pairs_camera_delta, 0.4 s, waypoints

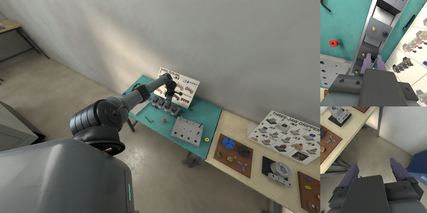R 431 612 423, 62 41 67, 20 74 -64, 94. L 87 -44 1020, -1 56 83, 31 -78 54, 17. Base. Head 76 56. Camera 1800, 0 -56 -83

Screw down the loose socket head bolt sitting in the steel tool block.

R: position x=+0 y=+0 z=+0 rotation rx=+0.2 ry=-0.8 rz=+0.4 | L: position x=-1 y=+0 z=-1 rotation rx=+0.1 ry=-17.9 rz=-27.0
